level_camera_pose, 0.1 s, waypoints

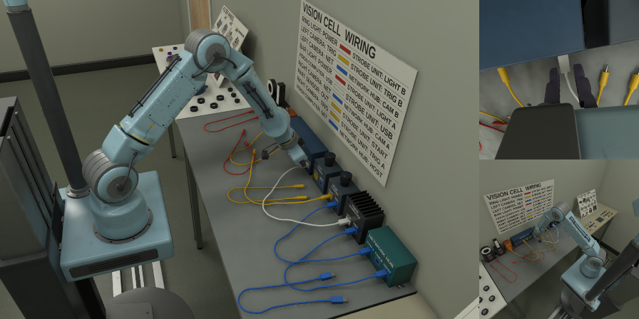R 194 805 1059, 48 87 15, 29 1 -96, 21. Base. Camera 863, -1 61 80, 100 1 0
R548701515548587515529501404021 B500500500

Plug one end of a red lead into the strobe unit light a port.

R546699516548587515529501404021 B500499500
